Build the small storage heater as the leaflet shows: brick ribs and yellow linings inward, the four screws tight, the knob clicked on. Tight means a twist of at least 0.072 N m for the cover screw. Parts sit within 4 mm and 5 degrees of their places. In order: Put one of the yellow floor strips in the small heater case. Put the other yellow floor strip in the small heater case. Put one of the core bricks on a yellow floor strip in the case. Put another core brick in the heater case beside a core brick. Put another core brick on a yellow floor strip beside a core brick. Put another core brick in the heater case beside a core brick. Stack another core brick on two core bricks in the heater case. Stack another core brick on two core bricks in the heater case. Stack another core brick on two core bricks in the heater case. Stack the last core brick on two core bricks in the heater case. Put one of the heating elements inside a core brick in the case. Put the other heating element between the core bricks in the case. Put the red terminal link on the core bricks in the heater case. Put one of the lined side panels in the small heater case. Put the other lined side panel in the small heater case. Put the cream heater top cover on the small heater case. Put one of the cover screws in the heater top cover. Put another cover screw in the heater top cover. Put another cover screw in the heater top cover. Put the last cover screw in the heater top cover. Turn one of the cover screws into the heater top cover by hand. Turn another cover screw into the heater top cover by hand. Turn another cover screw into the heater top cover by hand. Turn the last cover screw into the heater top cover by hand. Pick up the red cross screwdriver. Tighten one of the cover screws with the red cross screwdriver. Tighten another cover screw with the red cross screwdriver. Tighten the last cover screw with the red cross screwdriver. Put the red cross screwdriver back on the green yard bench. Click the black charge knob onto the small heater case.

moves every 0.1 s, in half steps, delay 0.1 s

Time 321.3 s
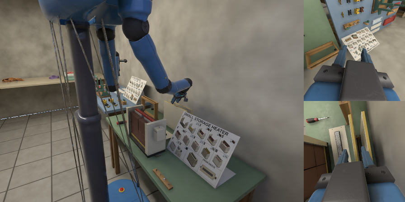C519 R547610567470582549585500553043e517552475 L415562638494576564480436574046e424568540

R500496500
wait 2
R500508500
R500522500
R500534500
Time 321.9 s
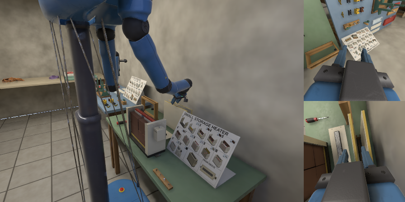C519 R547612567469582549585500553043e517551475 L415562638494576564480436574046e424568540

R500536500
R500526500
R500512500
hold
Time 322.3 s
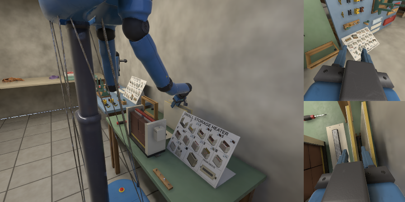C519 R547619568469582549585500553043e518550477 L415562638494576564480436574046e424568540

hold
R500494500500500500460
R500496500500500500460
R500496500500500500460
R500496498500500500465
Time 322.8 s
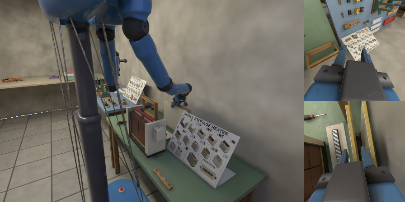C519 R547620568469582549585500553034e519550477 L415561638494576564480436574046e424568540

hold
hold
R500494500
R500488500
R500476500
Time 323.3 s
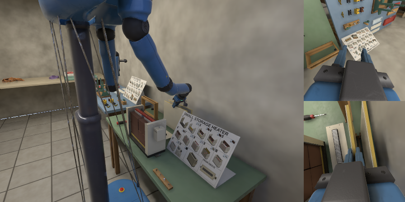C519 R546620568469582549585500553012e518550477 L415562638494576564480436574046e424568540

R502450500
R500428500
R500426498502500500500
R498438498
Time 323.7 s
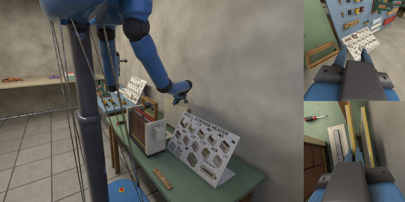C519 R547612567470582548585501553012e517551476 L415562638494577564480436574046e424568540

R500462500
R500482502
hold
hold
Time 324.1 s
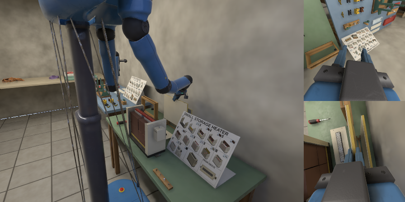C519 R547605567470582548585500553012e517552475 L415562638494576564480436574046e424568540

R488478502
R473460505502498500500
R453440509502496500500
R437428512502494500500
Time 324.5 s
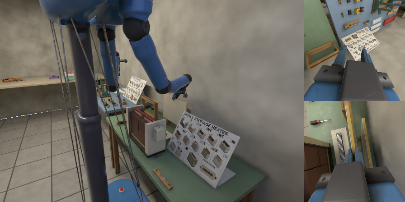C519 R544602569470582548585500553012e515553475 L415562638494577564480436574046e424568540

R431420509502494500500
R427420504502494500500
R428422496502494500500
R427422490504496499500
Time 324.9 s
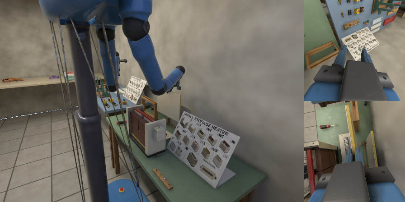C519 R530587571468582547582499557012e509555475 L415562638494577564480436574046e424568540

R427422481504496499500
R426424476502496498500
R427426469
R428430463504498499500
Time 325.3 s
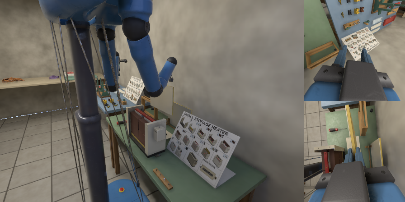C519 R514572567468583547581498559012e503557474 L415562638494577564480436574046e424568540

R429436457
R427442451504500499500
R426452443504502501500
R425462439503502504500
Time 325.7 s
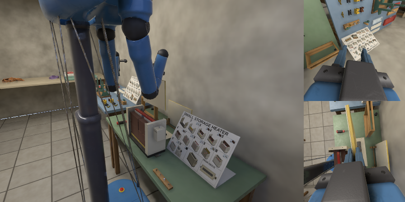C519 R498559558469582548581496559012e497560471 L415562638494577564480436574046e424568540

R424478435503504507500
R429490436504506509500
R447494447502506508500
R467494464501504504500
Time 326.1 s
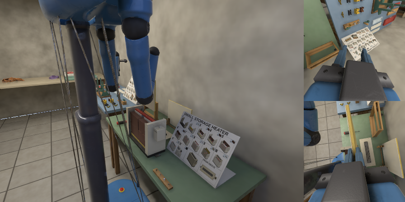C519 R481555545468580551583499555012e490565460 L415562638494577564480436574046e424568540

R484494481
hold
hold
hold
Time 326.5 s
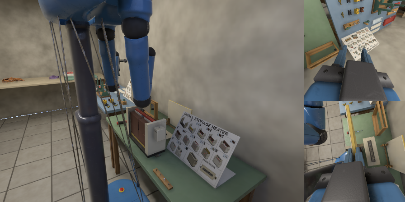C519 R477555540467579551584500554012e488567456 L415561638494576564480436574046e424568540

B500499500
B496494500
R500490498502500502500 B489485499
R500490492 B482476499
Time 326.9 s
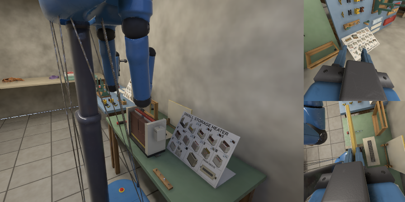C519 R477555540467579551584500554012e488567455 L415562638494577564480436575046e424568539

B477470499
B475466499
B475465499
B477469499
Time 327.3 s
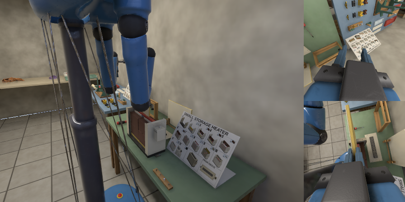C519 R476555523467579552585500553012e487567438 L415562622494577564481436574046e423568524

B482477499
B490486499
hold
hold
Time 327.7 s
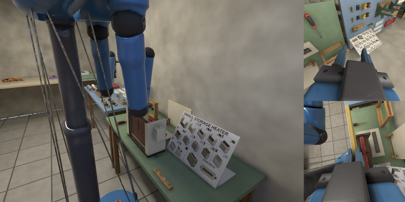C519 R475555508467579552585500553012e486567425 L414561607494576565481436574046e423568510

hold
hold
hold
hold
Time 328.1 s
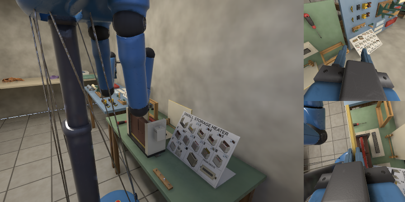C519 R475556511467579552585500553012e486567425 L414562609494577564481436575046e423568510

hold
hold
hold
hold
